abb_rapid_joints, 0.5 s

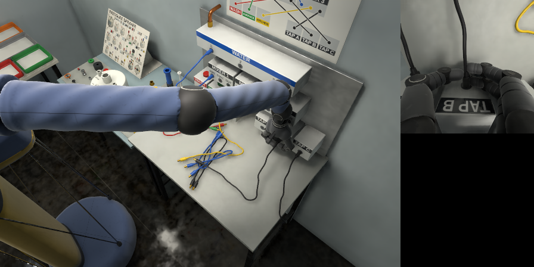R joints 81 40 -119 50 -50 13 13, 942 -586 876, 13 1 -99, -8 100 0, 6, tips 0 -18 158, 15 7 159, -15 15 160. Torso joints 922. Base. Camera 255 -969 1961, 35 49 -80, 76 -64 -6
MoveAbsJ [81.0,40.3,-118.6,50.3,-50.4,13.4,13.4], vmax, fine, tool0;
g_MoveTo 6.3;
Set_thumb [0.0,-17.9,158.0];
Set_index [15.2,7.0,159.5];
Set_middle [-15.2,14.7,159.7];
Set_torso [922.1];
Set_base [0.0,0.0,0.0];

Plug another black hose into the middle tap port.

MoveAbsJ [81.1,39.7,-118.6,49.5,-50.7,13.9,13.0], vmax, fine, tool0;
g_MoveTo 0.0;
Set_thumb [0.0,-5.4,151.5];
Set_index [15.2,-3.1,153.8];
Set_middle [-15.2,5.2,155.3];
Set_base [0.2,0.0,0.1];
